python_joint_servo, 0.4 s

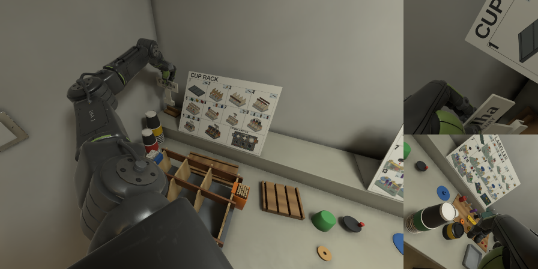R joints 130 96 -105 128 81 -77 1, 381 -401 312, 14 -31 -94, 91 42 0, 71, tips 15 4 125, 24 90 126, 6 90 126, -9 40 66, -22 39 60. L joints 56 93 -44 59 80 -58 -20, 367 795 280, -6 31 -95, -95 -32 -5, 0, tips 15 -38 124, 24 -51 126, 6 -51 125, -10 -42 56, -22 -41 51. Torso joints 420. Base. Head 55 42. Camera 69 70 616, 43 61 -67, 82 -57 0
right.servo_j([2.272, 1.679, -1.826, 2.232, 1.406, -1.352, 0.019])
right.gripper.move(0.071)
right.move_thumb(0.015, 0.004, 0.125)
right.move_index(0.024, 0.090, 0.126)
right.move_middle(0.006, 0.090, 0.126)
right.move_ring(-0.009, 0.040, 0.066)
right.move_little(-0.022, 0.039, 0.060)
left.servo_j([0.973, 1.622, -0.767, 1.025, 1.404, -1.012, -0.350])
left.gripper.move(0.000)
left.move_thumb(0.015, -0.038, 0.124)
left.move_index(0.024, -0.051, 0.126)
left.move_middle(0.006, -0.051, 0.125)
left.move_ring(-0.010, -0.042, 0.056)
left.move_little(-0.022, -0.041, 0.051)
torso.move(0.420)
base.move(0.000, 0.000, 0.000)
head.move(0.959, 0.735)

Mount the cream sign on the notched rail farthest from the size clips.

right.gripper.move(0.072)
right.move_thumb(0.015, 0.003, 0.125)
right.move_little(-0.021, 0.039, 0.060)
left.servo_j([0.972, 1.810, -0.803, 1.270, 1.472, -1.049, -0.218])
left.move_thumb(0.017, -0.057, 0.116)
left.move_index(0.021, -0.041, 0.121)
left.move_middle(0.005, -0.042, 0.120)
left.move_ring(-0.011, -0.043, 0.056)
left.move_little(-0.021, -0.041, 0.052)
